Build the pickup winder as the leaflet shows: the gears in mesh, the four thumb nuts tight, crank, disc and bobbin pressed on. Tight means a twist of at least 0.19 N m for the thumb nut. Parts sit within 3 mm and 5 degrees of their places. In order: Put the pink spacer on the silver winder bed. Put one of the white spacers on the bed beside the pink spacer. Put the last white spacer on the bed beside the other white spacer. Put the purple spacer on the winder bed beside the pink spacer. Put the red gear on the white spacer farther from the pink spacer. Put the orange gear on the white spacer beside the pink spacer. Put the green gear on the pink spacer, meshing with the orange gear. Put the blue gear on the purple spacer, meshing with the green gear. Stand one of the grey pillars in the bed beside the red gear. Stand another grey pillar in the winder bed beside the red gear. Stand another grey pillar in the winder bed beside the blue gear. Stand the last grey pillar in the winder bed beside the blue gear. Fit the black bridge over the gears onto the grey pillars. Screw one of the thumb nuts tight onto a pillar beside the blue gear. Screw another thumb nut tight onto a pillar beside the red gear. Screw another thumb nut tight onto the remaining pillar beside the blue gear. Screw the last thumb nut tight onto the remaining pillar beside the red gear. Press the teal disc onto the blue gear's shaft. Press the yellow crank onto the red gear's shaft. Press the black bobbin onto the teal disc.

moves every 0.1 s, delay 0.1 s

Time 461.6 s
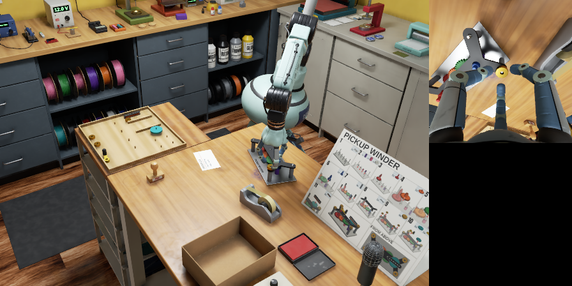C534 R558730561500600499418499443036t500477646i524514647m477514647e586633637

Rt500505500m505497500
Rt500505500i496498500m504497500
Ri496498500m504498500
Rt500505500i496498500m505497500
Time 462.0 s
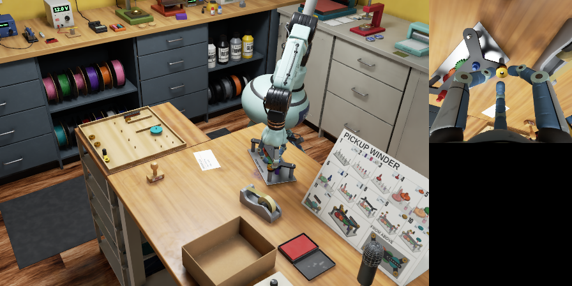C534 R558730561500600499418499443023t500484646i519511646m483510647e586633637

Rt500505500i496498500m505497500
Rt500505500i496498500m505497500
Rt500505500i496498500m505497500
Rt500505500i496498500m505497500
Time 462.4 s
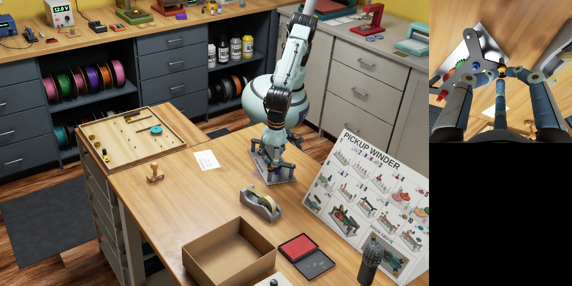C534 R558730561500600499418499443013t500489646i515509646m487507647e586633637

Rt500505500i496498500m505497500
Rt500504500i496497500m505497500
Ri496497500m505497499
Ri496497500
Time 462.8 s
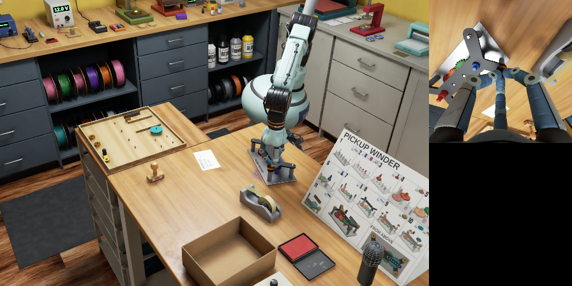C534 R558730561500600499418499443003t500494647i511506647m492505648e586633637

Ri495497500
Ri495497500
Rt500504498i496498498m505496497
Rt500509496i491495494m511493494
